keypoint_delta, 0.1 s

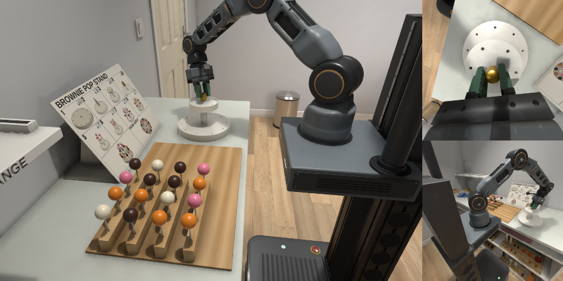R -36 380 1018, 15 95 -27, -86 0 -50, 25. Base. Camera 539, -1 50 86, 100 1 0

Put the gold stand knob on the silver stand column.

R500500499510500506490500493 B500500500
